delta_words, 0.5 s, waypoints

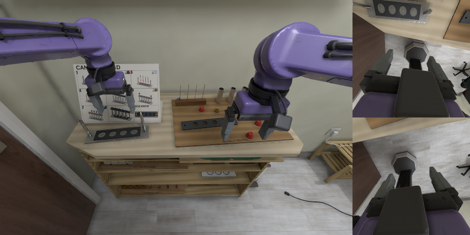R 181 303 252, 0 100 0, 100 0 3, 94. L -199 318 374, 0 100 0, 100 0 3, 94. Base. Head -2 44. Camera 1425, 0 69 72, 100 0 0

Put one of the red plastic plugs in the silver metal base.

R left 2 away 2 tipaway 0 L left 3 down 1 away 1 tipaway 0 B536504622
